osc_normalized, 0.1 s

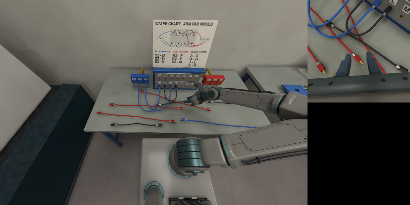R 442 -95 929, 41 41 -82, 71 -70 0, 34. Base. Head 0 55. Camera -5 149 1538, 57 0 -82, 0 -100 0

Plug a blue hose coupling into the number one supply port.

[-0.067, -0.011, -0.024, -0.001, -0.004, 0.101, 0.38, 0.000, 0.000, 0.000, 0.000, 0.000]
